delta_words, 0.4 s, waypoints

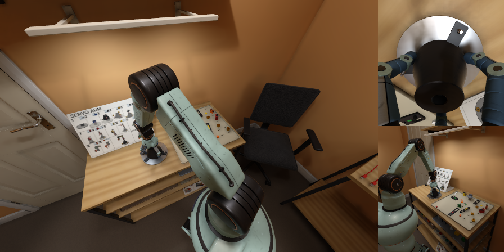R -232 719 430, 0 100 -1, -74 1 67, 90, tips 0 -54 147, 44 26 146, -46 28 147. Base. Head -48 48. Camera 1553, 0 74 67, 100 0 0

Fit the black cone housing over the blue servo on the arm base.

R right 0 tipaway 0 open 8t500495500i504503500m496502500 B500500500
